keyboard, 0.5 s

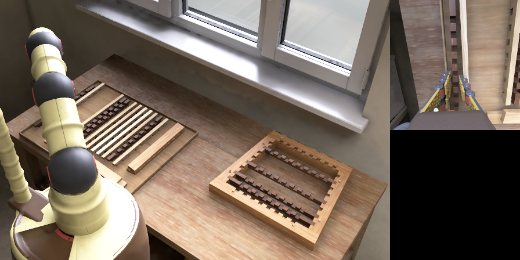R -574 1351 1595, 0 100 0, 79 0 -61, 20. Base. Camera 1388, 0 68 73, 100 0 0

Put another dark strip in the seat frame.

> x11
